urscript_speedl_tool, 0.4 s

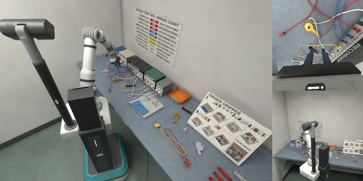R -164 853 1252, 32 94 -12, 43 -3 90, 28. Base. Camera 1015, 0 68 73, 100 -1 0

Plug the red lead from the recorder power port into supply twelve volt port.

speedl(in_tool([-0.043, -0.193, 0.008, 0.40, 0.00, 1.09]), a=5)
rq_move(189)
set_base([0.000, 0.000, 0.000])
